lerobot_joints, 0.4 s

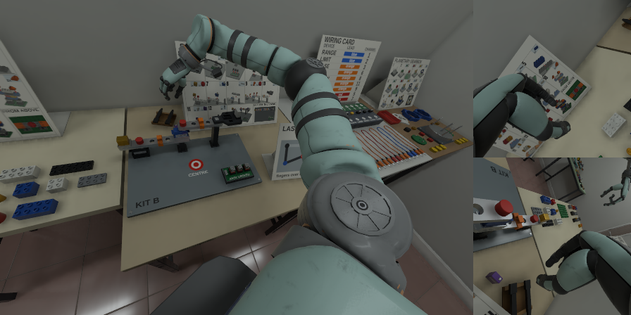R joints 94 72 -73 72 -69 78 77, 633 -263 954, 26 5 -96, 0 100 5, 8, tips 13 25 104, 13 53 105, 6 37 63. L joints 101 57 -55 69 111 -86 31, 687 191 1056, 3 0 -100, -88 48 -3, 18, tips 13 -18 104, 13 -61 105, 5 -37 62. Torso joints 156. Base. Head -44 41. Camera 179 -58 1262, 37 -52 -77, -67 -72 17
{"right_j1.pos": 94.2, "right_j2.pos": 71.5, "right_j3.pos": -73.0, "right_j4.pos": 71.7, "right_j5.pos": -69.5, "right_j6.pos": 77.5, "right_j7.pos": 77.1, "right_grip.pos": 10, "right_thumb_x.pos": 13.0, "right_thumb_y.pos": 24.9, "right_thumb_z.pos": 104.2, "right_index_x.pos": 13.2, "right_index_y.pos": 53.4, "right_index_z.pos": 104.9, "right_middle_x.pos": 5.6, "right_middle_y.pos": 37.0, "right_middle_z.pos": 62.8, "left_j1.pos": 100.9, "left_j2.pos": 56.9, "left_j3.pos": -55.0, "left_j4.pos": 69.1, "left_j5.pos": 110.6, "left_j6.pos": -86.5, "left_j7.pos": 31.5, "left_grip.pos": 22, "left_thumb_x.pos": 13.1, "left_thumb_y.pos": -18.2, "left_thumb_z.pos": 104.1, "left_index_x.pos": 12.8, "left_index_y.pos": -60.8, "left_index_z.pos": 105.2, "left_middle_x.pos": 5.5, "left_middle_y.pos": -36.5, "left_middle_z.pos": 61.8, "t1.pos": 156.2, "forward.pos": 0.0, "left.pos": 0.0, "turn_left.pos": 0.0, "pan.pos": -43.7, "tilt.pos": 41.2}

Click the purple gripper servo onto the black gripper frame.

{"right_j1.pos": 84.7, "right_j2.pos": 68.9, "right_j3.pos": -72.4, "right_j4.pos": 72.3, "right_j5.pos": -67.6, "right_j6.pos": 68.4, "right_j7.pos": 74.9, "right_grip.pos": 10, "right_thumb_x.pos": 13.1, "right_thumb_y.pos": 24.7, "right_thumb_z.pos": 104.2, "right_index_x.pos": 13.2, "right_index_y.pos": 53.6, "right_index_z.pos": 104.9, "right_middle_x.pos": 5.6, "right_middle_y.pos": 37.0, "right_middle_z.pos": 62.9, "left_j1.pos": 100.9, "left_j2.pos": 57.0, "left_j3.pos": -54.9, "left_j4.pos": 69.2, "left_j5.pos": 110.6, "left_j6.pos": -86.5, "left_j7.pos": 31.5, "left_grip.pos": 22, "left_thumb_x.pos": 13.3, "left_thumb_y.pos": -18.7, "left_thumb_z.pos": 104.1, "left_index_x.pos": 12.7, "left_index_y.pos": -59.9, "left_index_z.pos": 105.2, "left_middle_x.pos": 5.5, "left_middle_y.pos": -36.5, "left_middle_z.pos": 61.2, "t1.pos": 156.2, "forward.pos": 0.0, "left.pos": 0.1, "turn_left.pos": 0.0, "pan.pos": -43.6, "tilt.pos": 41.2}
